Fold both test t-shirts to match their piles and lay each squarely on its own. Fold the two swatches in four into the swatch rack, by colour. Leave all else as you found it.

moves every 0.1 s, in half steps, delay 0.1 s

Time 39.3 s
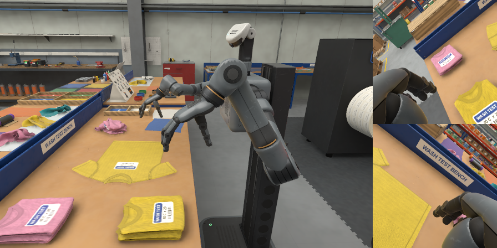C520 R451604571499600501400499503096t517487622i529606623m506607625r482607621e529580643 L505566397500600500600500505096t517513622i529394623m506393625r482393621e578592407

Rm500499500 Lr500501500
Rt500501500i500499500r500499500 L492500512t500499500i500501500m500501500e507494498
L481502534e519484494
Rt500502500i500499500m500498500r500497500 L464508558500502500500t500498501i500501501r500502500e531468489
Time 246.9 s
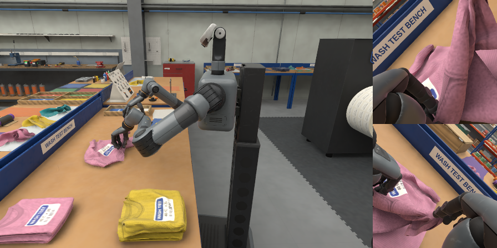C520 R423612586499600501404499470096t517487622i529605624m506607624r482606621e515615621 L412640544500600500596500473001t517463624i524445625m506445625r487448621e466592451

Lt500494500i499507499m500506500r500504500
Lt500497499m500506499
Lt502482494i499512496m500506497
Lt504469487i498518492m500509494
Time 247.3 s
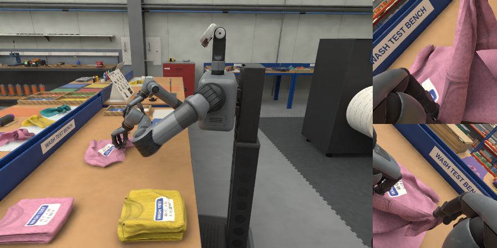C520 R423612586499600501405499470096t517487622i529605624m506607624r482606621e515615621 L412640544500600500596500473000t516465625i524448625m506449626r487452621e466592451

Lt505460481i498523489m500511493
hold
hold
hold
hold
Rm500501500
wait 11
Rm500500501
hold
hold
Rm500500499
Rm500500499
hold
hold
R506496495 L504490496
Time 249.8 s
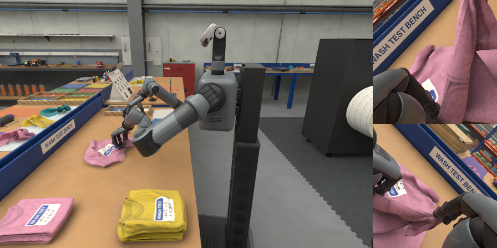C520 R423612586499600501405499470096t517487622i529605624m506607624r482606621e515615621 L412640544500600500596500473000t516462625i524448626m506448625r487453621e466592451

R509494493 L505480491
R515494488 L507468487
R517494486 L508460483
R519496484 L508460479
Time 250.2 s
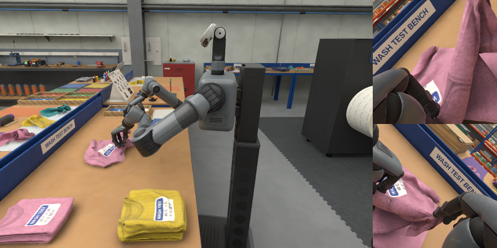C520 R425611585499600501404499470096t517487622i529605624m506607624r482606621e515615620 L413636542500600500596500473000t516462625i524448626m506448625r487453621e466591449

R520498482 L508466479e500480478
R522500480 L510472477500498500500
R522498478500498500500 L510476477500496500500
R522498478 L510480477500494500500
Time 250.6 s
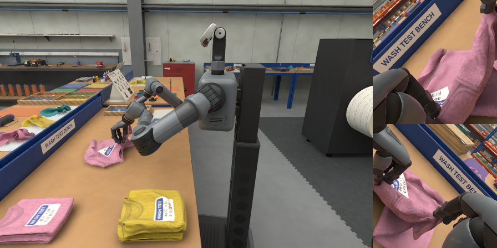C520 R429610581499600501404499470096t517487622i529605624m506607624r482606621e517616620 L415629538500600500596500473000t516462625i524448626m506448626r487453621e466588444

R522500476500496500500 L508480475500492500500
R524502474 L510482475500492500500
R523502472500496500500 L509484471498492500500
R523502470 L509484473498492498500
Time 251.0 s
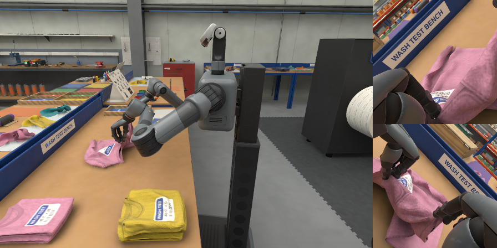C520 R434610576499600501405499468096t517487622i529605624m506607624r482606621e519617619 L417624532499600501598501479000t516462625i524448626m506448626r487453621e468586440

R525502469500498500500 L509484471500492498500
R527502467500496500500 L509486471500492500500
R527502465 L511488469500492500500
R527504463500496500500 L511488469500492500500
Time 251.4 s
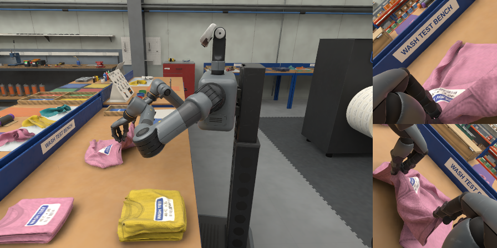C520 R440611569499600501406499466096t517487622i529605624m506607624r482606621e520619617 L419621526500600500599500485000t516462625i524448626m506448626r487453621e471585436

R526506461 L511490469500492500500
R528504461500496498500 L511494467498492500500
R528504461 L509496467498494500500e514484477
R523504466500498500500 L507498473500494498500
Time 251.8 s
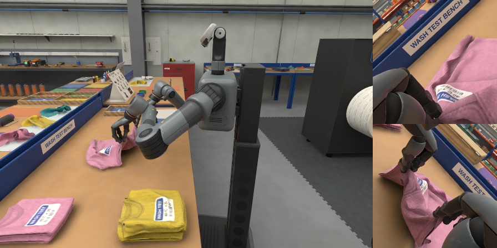C520 R445612561499600501407499464096t517487622i529605624m506607624r482606621e521620616 L421619519499600500600501490000t516462625i524448626m506448626r487453621e474583431

R516504474 L506498481
R509504487 L503500490500498500500
hold
hold
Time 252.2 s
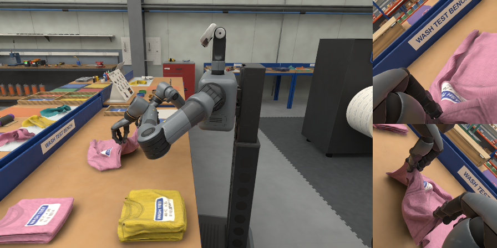C520 R449612555499600501407499463096t517487622i529605624m506607624r482606621e522621614 L422619515500600500600500493000t516462625i524448626m506448626r487453621e476581427

hold
hold
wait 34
L502498496
L503498490500498500500
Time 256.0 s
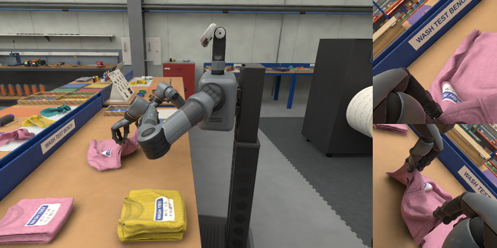C520 R449613556499600501407499463096t517487622i529605624m506607624r482606621e522621614 L422619515500600500600500493000t516462625i524448626m506448626r487453621e476581427

L502498482
L504498478500496500500
L504498476
L504498476500496500500
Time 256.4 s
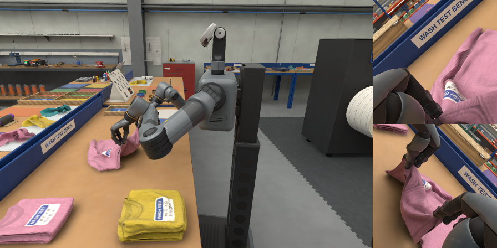C520 R449613556499600501407499463096t517487622i529605624m506607624r482606621e522621614 L423619511500600500600500495000t516462625i524448626m506448626r487453621e479580424

L504498476
L504498476500496500500
L504498476
L504498478500498500500
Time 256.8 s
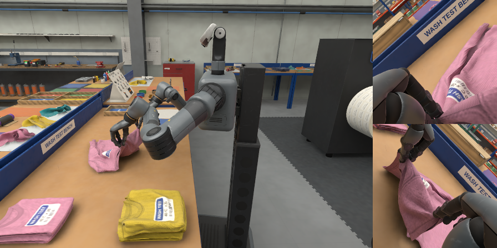C520 R449613556499600501407499463096t517487622i529605624m506607624r482606621e522621614 L424618505500600500600500498000t516462625i524448626m506448626r487453621e483578420

L506498475498496500500
L506498475
L504498476500496500500
L504498476
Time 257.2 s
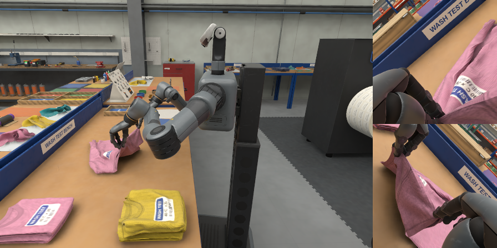C520 R449613555499600501407499463096t517487622i529605624m506608624r482606621e522621614 L425618501500600500600500500000t516462625i524448625m506448626r487453621e486576417

L502498480500498500500
R500500500500500500500m500498501 L500498484
L499500492
hold
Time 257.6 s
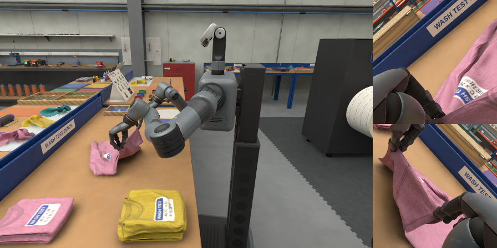C520 R449613555499600501407499462096t517487622i529605624m506609624r482606621e522621614 L425617496500600500600500502000t516462625i524448625m506448626r487453621e489573414

Rm500496500
L500500498
hold
Rm500497501
hold
Rm500496501
hold
L500500498500498500500
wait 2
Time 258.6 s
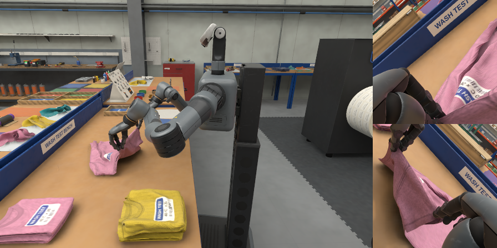C520 R449613555499600501408499462096t517487622i529605624m506607625r482606621e522621614 L425617496500600500600500502000t516462625i524448625m506448626r487453621e489573414

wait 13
Rm500497500
hold
Rm500497500
hold
hold
hold
hold
hold
hold
hold
hold
hold
hold
hold
Rm500498501
R500500504494500499500
R500498504488500499500
R501500506482500498500
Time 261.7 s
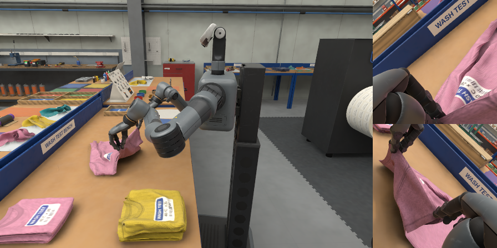C520 R449613555499600497408499461096t517487622i529605624m506608625r482606621e522621614 L425617496500600500600500503000t516462625i524448625m506448626r487453621e489573414

R501500506476500498500
R501500508474500497500m500497500
R501500508474500497500
R501500508474498497500
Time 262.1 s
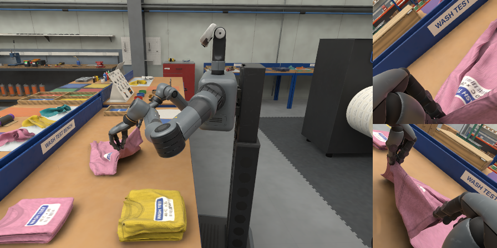C520 R449612556502598480408494461096t517487622i529605624m506607625r482606621e529623613 L425617496500600500600500503000t516462625i524448625m506448626r487453621e489573414

R499500510474498499500
R499502510474500497500
R501502508474500497500
R501500508474500497500
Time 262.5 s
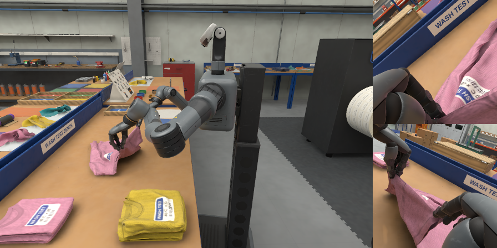C520 R449613556505592461409488461096t517487622i529605624m506607625r482606621e536625610 L425617496500600500600500503000t516462625i524448625m506448626r487453621e489573414

R501500508474500497500e526510473
R499502508476500498500
R499500508480500498500
R501496512488500497500m500498500
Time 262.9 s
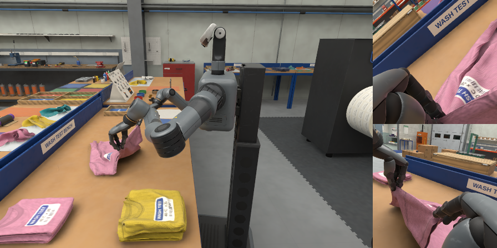C520 R449612557507583445409483462096t517487622i529605624m506607625r482606621e541627605 L425617496500600500600500503000t516462625i524448625m506448626r487453621e489573414

R501492514
R502486516
R504482518m500498500
R504480520
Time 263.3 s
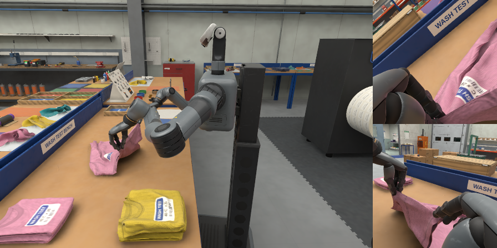C520 R450610559508581442409482462096t517487622i529605624m506607624r482606621e541627605 L425617496500600500600500502000t516462624i524448625m506448626r487453621e489573414

R504478522
R504480520
R502484518
Rm500495501
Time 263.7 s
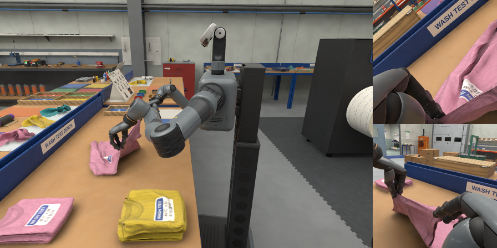C520 R451607562509581442409482462096t517487622i529605624m506609624r482606621e539627606 L425617497500600501600500502000t516462625i524448625m506448626r487453621e489573414

hold
Rm500494501
Rm500493500
hold
Rm500493500
hold
hold
Rm500493500
hold
Rm500493501
hold
hold
hold
hold
hold
hold
hold
hold
hold
hold
hold
Rm500494500
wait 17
R499500506
R498504500m500493499
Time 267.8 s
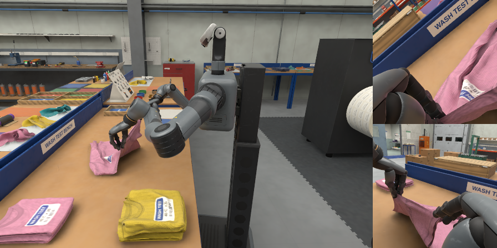C520 R451606562509581442409483461096t517487622i529605624m506607625r482606621e539627607 L425617497500600501600500502000t516462625i524448625m506448626r487453621e489573414

R497510494
R497512488
R497512486500504502500m500495500
R495514486
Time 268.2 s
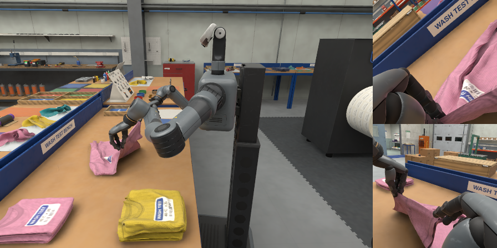C520 R450608560509581442409483462096t517487622i529605624m506605624r482606621e540627606 L425617497500600501600500502000t516462624i524448625m506448626r487453621e489573414

R495516486m500497501
R497516486m500498501
R497514488m500499501
R497508490m500500501
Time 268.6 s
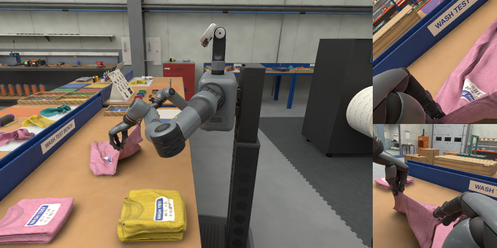C520 R449612556508581442409482462096t517487622i529605624m506604624r482606621e541627605 L425617496500600500600500503000t516462624i524448625m506448626r487453621e489573414

R499504494
Rm500501500
hold
hold
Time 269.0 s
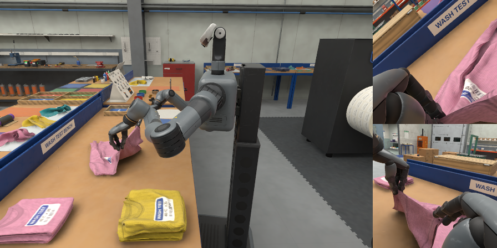C520 R449613555507581442409482463096t517487622i529605624m506605625r482606621e541627604 L425618496500600500600500503000t516462624i524448625m506448626r487453621e489573414

Rm500501500
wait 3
Rm500500499
hold
hold
Rm500499500
hold
Rm500498501
Rm500485500r501492501
Ri500501500m500453487r503463497
Rm500442462r505438471
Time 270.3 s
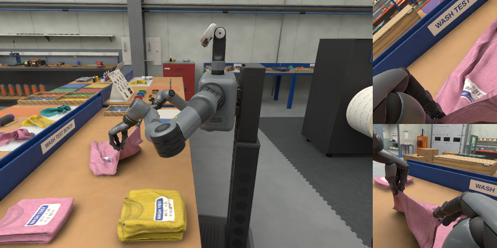C520 R449613555507581442409482463096t517487622i529605624m506598624r483601622e541627604 L425617496500600500600500503000t516462624i524448625m506448626r487453621e489573414

Rm500456454r504448451
Rm500478462r501474456
Rr500495477
Rr500499493
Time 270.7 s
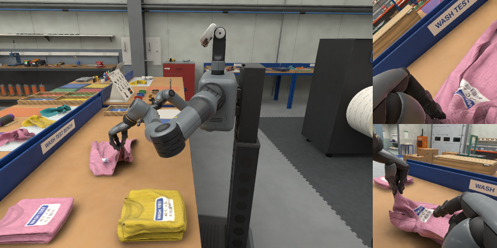C520 R449613555507581442409482463071t517487622i529605624m506545578r487540574e541627604 L425618496500600500600500503000t515462624i524448625m506448626r487453621e489573414

Rr500500495
R500500500
hold
hold
hold
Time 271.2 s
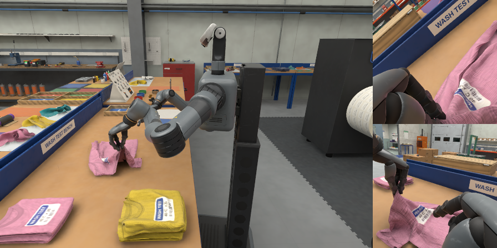C520 R449613555507581442409482463071t517487622i529605624m506544575r487540567e542627604 L425618496500600500600500503000t515461624i524448625m506448626r487453621e489573414

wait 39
Rm500500505r500500501
Rm500504522r500499514
Rm500527542r500512539
Ri500501500m500551542r497550551
Rm500557524r495565536
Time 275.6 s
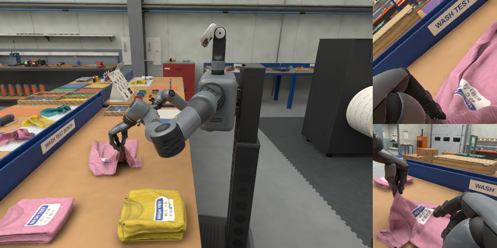C520 R449613555507581442409482463078t517487622i529606624m506558611r487544597e542627604 L425618496500600500600500503000t515461624i524448625m506448626r487453621e489573414

Rm500531506r496552512
Rm500517499r498520499
Rr499508498
hold
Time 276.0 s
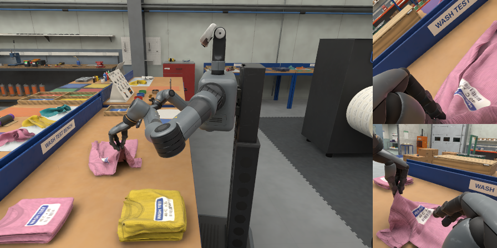C520 R449613555507581442409482463096t517487622i529605624m506604625r482603622e542627604 L425618496500600500600500503000t515461624i524448625m506448626r487453621e489573414

hold
Rr500501500
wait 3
R491500509504502500500t500501501i500499500m500498500r500498500
R482502518510502501500t500505502i500497501m500497500r500497500
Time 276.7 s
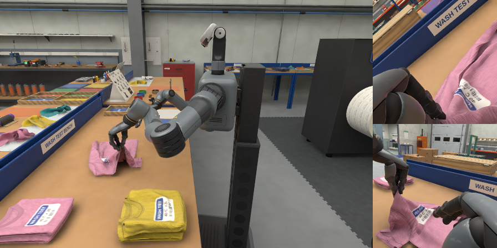C520 R449613555507581442409482463096t517487622i529605624m506607625r482607621e542627604 L425618496500600500600500503000t515461624i524448625m506448626r487453621e489573414

R471504529514502501500i500497501m500495500r500495500
R461504538518504502500t500512503i500499500m500499500r500495500
R458504544520506502500t500503501m500498500r500498500
R460504544522506502500t500504500i500498499m500495500r500495500
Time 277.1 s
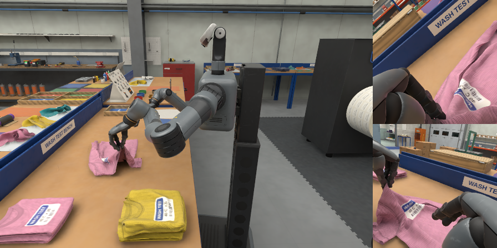C520 R442614562505588452408485464089t517496624i528599626m506603625r483601621e533625609 L425618496500600500600500503000t515461624i524448625m506448626r487453621e489573414

R462506544522504502500i500500499r500495500e464486520
R460506544520504502500t500502499i500499498m500493500r500495500
R458506542520506502500t500502499i500496498m500495500r500495500
R458506540520506502500t500504500m500493500r500495500
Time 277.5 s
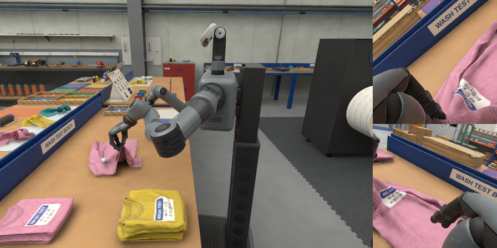C520 R434615571503593465407490465082t517498624i528595627m506598625r483596621e527623613 L425617496500600500600500503000t515461624i524448625m506448626r487453621e489573414

R458506540522504502500t500505500i500499499r500495500
R460504540522504502500t500506500i500496500m500495500r500495500
R460504542520504502500t500505500m500495500r500495500
R460506542520504502500t500507500i499493500m500493500r500495500
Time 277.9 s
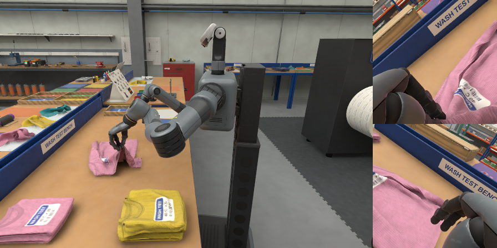C520 R425617581501598480406494467071t517503624i528590625m506591625r484590621e520618617 L425618496500600500600500503000t515461624i524448625m506448626r487453621e489573414

R460506542522506502500t500505500i500496500m500495500r500495500
R462506540520506502500t500504500i500496500m500495500r500495500
R469506533516504502500t500504500i500496500m500495500r500495500
R478504522512502503500t500504500i500496500m500495500r500495500
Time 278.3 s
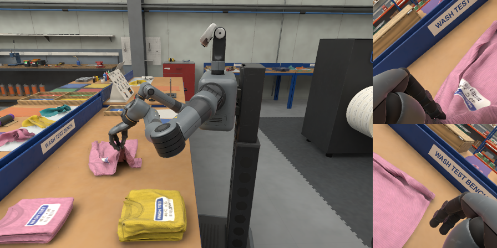C520 R416618590500600495405499470058t517509624i527584625m506584625r484584621e514614621 L425618496500600500600500503000t515461624i524448625m506448626r487453621e489573414

R489502511t500504500i500496500
R496498504t500503500i500498500m500499500
Rt500511499i500494499m500497499
Rt500501500i500499500m500499500
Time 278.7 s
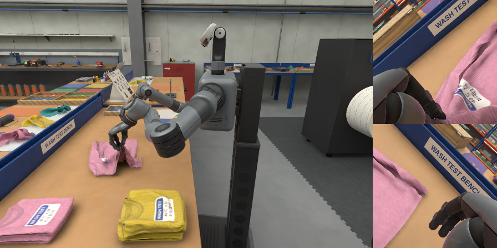C520 R413619593499600501405499470049t517514624i526579625m506579625r485579621e512612622 L425618496500600500600500503000t515461624i524448625m506448626r487453621e489573414

R500502498
R497508488500502500500t500496500
R492518475500504500500t500499500i500500499m500499500r500499500
R486530459500506500500i500499500m500499500
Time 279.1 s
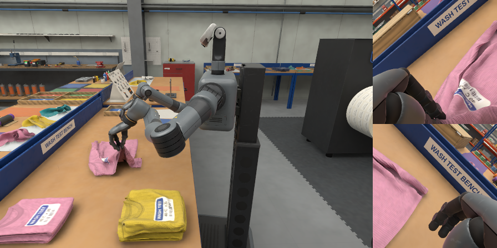C520 R412620593499600501404499471046t517516623i526578625m506578625r485579621e512613621 L425617496500600500600500503000t515461624i524448625m506448626r487453621e489573414

R485538447500508500500m500500501r500498500 L500500500
R485540449500510500500t500504500i500498500m500499500
R488538455500510500500t500502500i500499500
R490536461500510500500t500503500i500498500m500498499r500499500
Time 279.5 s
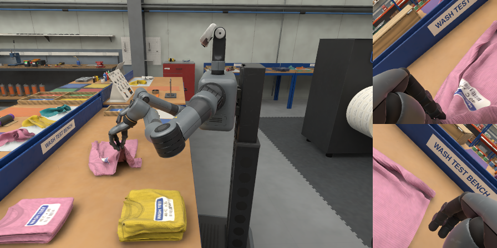C520 R409627583499600501403499477044t517516623i526577625m506578625r485577621e510615616 L425618496500600500600500503000t515461624i524448625m506448626r487453621e489573414

R493534467500508502500t499500500i500499500m500499500
R494534475500506502500
R496534482500506500500t500499500
R498532484i500501500
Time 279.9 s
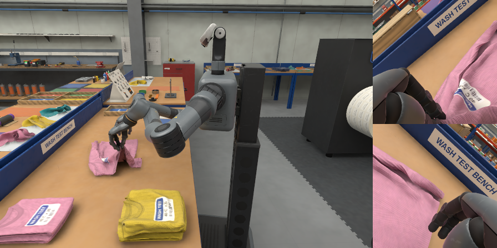C520 R407635575499600501401499483041t517518623i526575625m506576625r485577621e510617611 L425618496500600500600500503000t515461624i524448625m506448626r487453621e489573414

R499532488
R499528492
R499524494
R500520498
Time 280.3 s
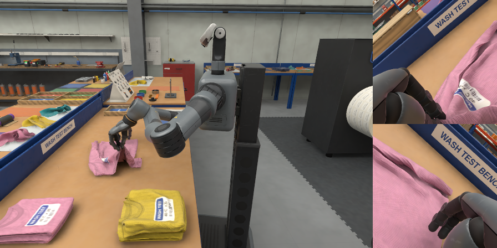C520 R407642573499600501401500484042t517517623i526576625m506576625r485576621e511618609 L425618496500600500600500503000t515461624i524448625m506448626r487453621e489573414

R500518500
R500514502
R500508500
R500504500
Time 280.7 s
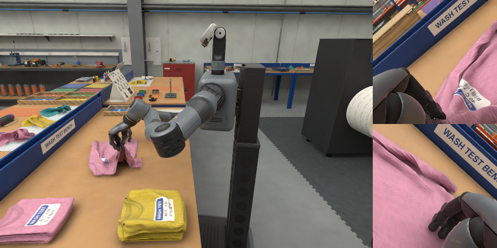C520 R407645572499600501401499484042t517517623i526576625m506576625r485576621e512619608 L425618496500600500600500503000t515461624i524448625m506448626r487453621e489573414

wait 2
Rr500496500
Rt501511498i500494499m500497499r501494500
Rt501521496i499489498m500494499
Rt502527493i499485497m500492498r500497500
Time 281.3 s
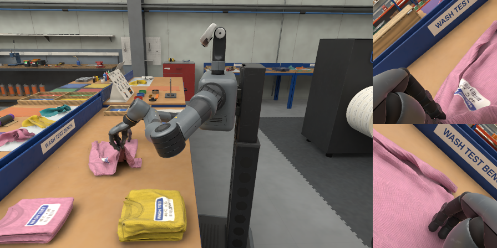C520 R407645572499600501401499484039t517519623i526575624m506575624r485573621e512619608 L425617496500600500600500503000t515461624i524448625m506448626r487453621e489573414

Rt502525492i499485497m500491498r500496500
Rt501514496m500492499r501494500
Ri499493498m500493499r501494500
Rt500503500i499494499m500495500r501494500
